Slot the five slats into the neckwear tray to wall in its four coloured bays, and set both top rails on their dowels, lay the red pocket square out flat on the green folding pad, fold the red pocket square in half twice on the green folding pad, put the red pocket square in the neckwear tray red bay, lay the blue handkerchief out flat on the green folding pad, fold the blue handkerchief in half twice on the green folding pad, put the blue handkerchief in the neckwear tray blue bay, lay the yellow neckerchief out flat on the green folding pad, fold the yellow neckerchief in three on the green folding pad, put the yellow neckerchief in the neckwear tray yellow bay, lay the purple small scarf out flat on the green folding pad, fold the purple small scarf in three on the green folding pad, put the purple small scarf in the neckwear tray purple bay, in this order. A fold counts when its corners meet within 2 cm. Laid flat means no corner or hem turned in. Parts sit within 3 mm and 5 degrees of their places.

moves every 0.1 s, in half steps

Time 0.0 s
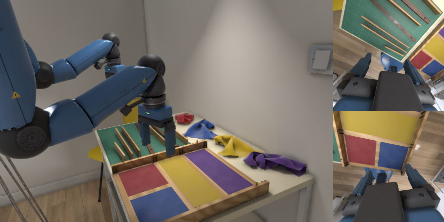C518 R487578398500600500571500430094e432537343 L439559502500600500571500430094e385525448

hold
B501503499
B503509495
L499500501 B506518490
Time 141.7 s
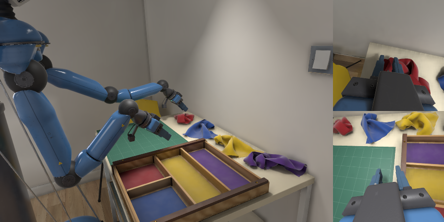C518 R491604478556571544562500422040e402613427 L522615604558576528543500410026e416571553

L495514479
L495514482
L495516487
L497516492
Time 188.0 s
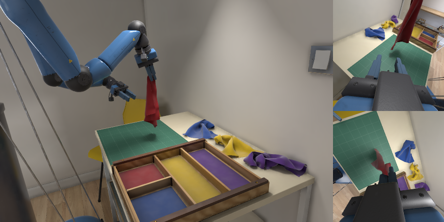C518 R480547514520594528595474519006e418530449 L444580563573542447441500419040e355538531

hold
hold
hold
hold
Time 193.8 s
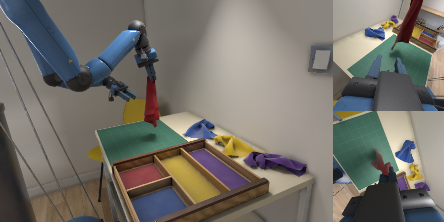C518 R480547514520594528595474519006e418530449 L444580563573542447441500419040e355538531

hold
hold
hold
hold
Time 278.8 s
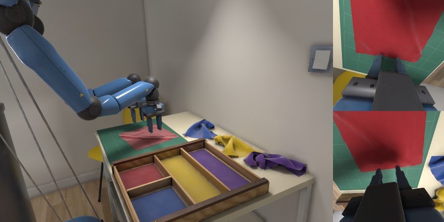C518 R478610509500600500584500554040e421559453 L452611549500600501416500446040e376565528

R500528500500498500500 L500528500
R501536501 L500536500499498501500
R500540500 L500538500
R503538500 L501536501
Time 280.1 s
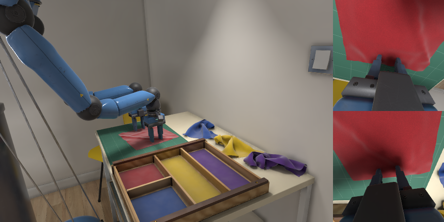C518 R478623509500600500583499555040e421559453 L452623549499600500417499445040e375565528

R500506500 L500506500
R500506500 L500506500
R500504500 L500504500
R500504500 L500504500
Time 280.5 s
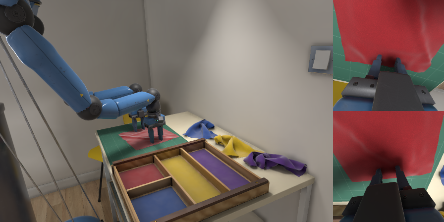C518 R478624509500600500583499555040e422559453 L452624549499600500417499445040e375565528

R499506499 L500506500
R499506499 L500506500
R499508499
hold
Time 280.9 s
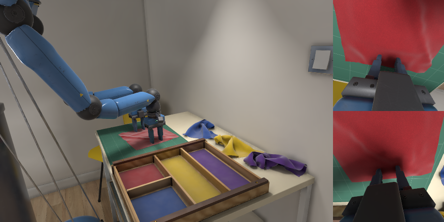C518 R478624509501600500583499555040e422558453 L452625549500600500417500445039e376565528

hold
R499508499500500503500
R499506499499500504500
R499506499497500503500 L500508500
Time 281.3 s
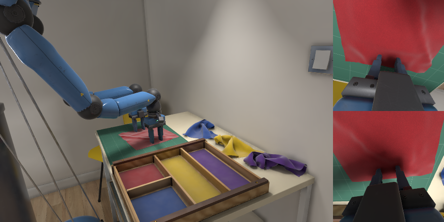C518 R478624509499600500583501555040e422558453 L452625549500600500417500445039e376565528

L500506500
R499508499
hold
R499506499
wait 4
L500506500499500499500
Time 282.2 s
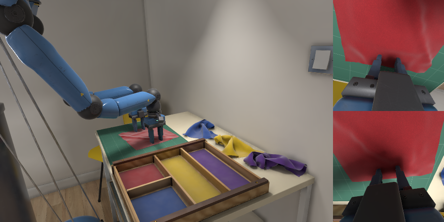C518 R478624509500600500583501555040e422558453 L452625549500600500417500445039e376565528

R499508499500500500490 L500506500499500499492
R499506499500500500490
R499506499500500503490
hold
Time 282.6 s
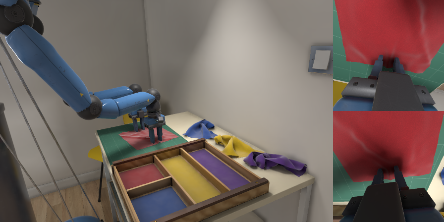C518 R478624509500600500583500555030e422558453 L452625549500600500417500445032e375565528

hold
R499508499 L500508500
R499508499499500501493 L500506500500500500490
L500506500500500500490
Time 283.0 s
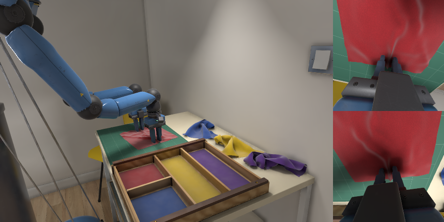C518 R478624509500600500583500555024e422558453 L452625549500600500417500445022e375565528

hold
R499506499 L500508500
R499506499500500500491 L500508500500500500493
L500506500
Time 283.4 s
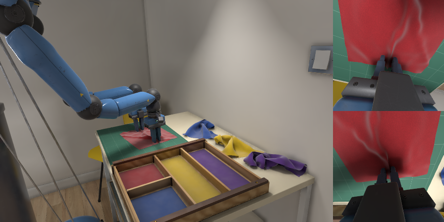C518 R478624509500600500583500555015e422558453 L452625549500600500417500445022e375565528

hold
R500508500 L500506500500500500504
hold
hold
R499506499499500501494 L500508500499500501493
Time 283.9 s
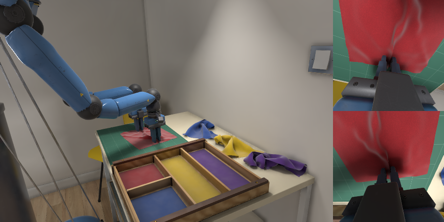C518 R478625509500600500583500555015e422558453 L452625549500600500417501445016e375565528

hold
R500506500500500503494 L500506500
R500508500
R499508499500500500500
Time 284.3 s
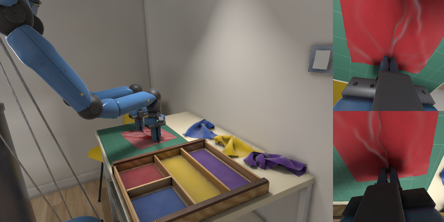C518 R478624509499600500583501555013e422558453 L452625549500600500417500445008e376565528

R497506497
R499506499499500501495
L499508501500500500495
R499508499
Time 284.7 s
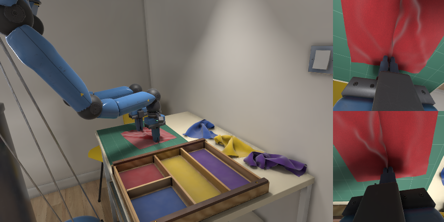C518 R478625509500600500583500555002e422558453 L452625549500600500417500445008e375565528

hold
L500506500
R499506499
hold
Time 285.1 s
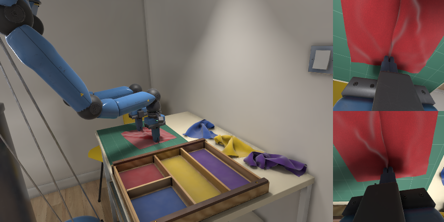C518 R478625509500600500583500555002e422558453 L452625549500600500417500445002e375565528

hold
R499508499
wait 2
R499500499 L499500501
R500492497 L499490501
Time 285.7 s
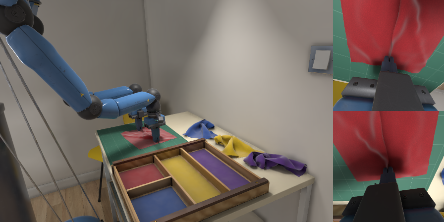C518 R478624509499600500583501555002e422558453 L452624550500600500417500445002e375565528

R503478500 L500478500
R501468501500502500500 L499468499
R500464500 L500464500500502500500
R499462499500502500500 L503462500499504499500
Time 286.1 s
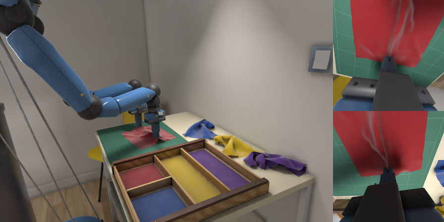C518 R478617509499600500584501555002e422558453 L452617550500600500416500446002e375565528

R501462499500504500500 L506462503500504500500
R503462500500506500500 L510462504499506501500
R503462500500508500500 L513462504499508501500
R501462499500508500500 L512462505500506500500
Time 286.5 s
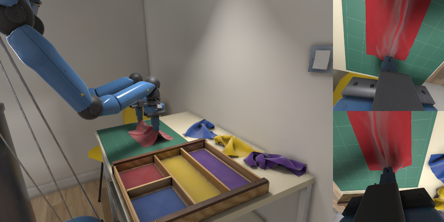C518 R479609509500600500586500550002e422558453 L454609550500600499414500450002e378564529

R501462496500508500500 L512462505500506500500
R501462496500506500500 L510464504500508500500
R501466499500506500500 L510468504500506500500
R501472499500506500500 L507472504500504500500
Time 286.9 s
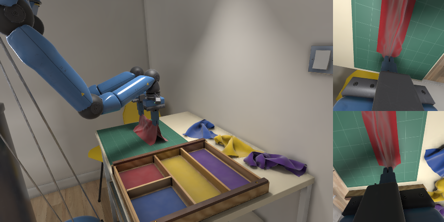C518 R479601508500600500589500546002e423558453 L457601551500600499411500453002e382562530

R501478499 L506480503500504500500
R500484500500502500500 L504486501500504500500
L501492501
hold
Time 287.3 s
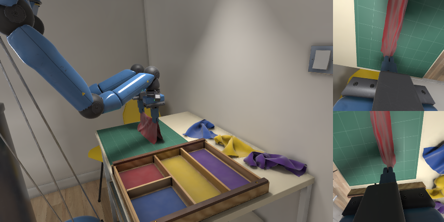C518 R479598508500600500589500545002e423558454 L457599552500600499410500455002e383561531

hold
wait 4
R500492500500502500500 L501490499
R500486500 L501484499501502499500
R493488496503504497500 L494486497503504497500
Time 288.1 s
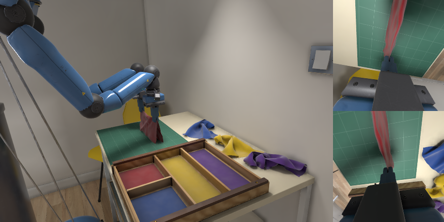C518 R479597508500600500590500544002e424557454 L458597552501600500410501456002e384561531

R481496491504504493500 L487492494504504496500
R471504487504502490500 L478500488505502491500
R467510483505502488500 L469508483505502488500
R464512483505502488500 L467512483506502487500
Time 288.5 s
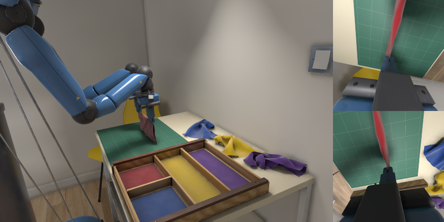C518 R475597506506600503591494542002e416562449 L454597550506600503410506458002e376565528

R464514483505502488500 L465514485506502487500
R465514485505502488500 L465514485505502488500
R465514485505502488500 L465514485505502488500
R465514485506502487500 L465514485506502487500
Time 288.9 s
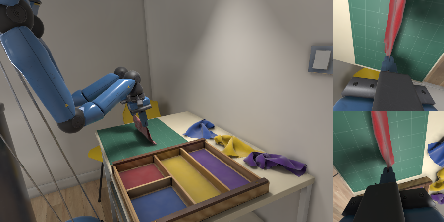C518 R466600502516598507590482540002e407567440 L446600546516598507410518460002e363569524

R464514483506500487500 L465516485505502486500
R465516482506500487500 L465518485506502484500
R468518485506500487500 L468518485508500485500
R470522486506502484500 L470520486508500485500
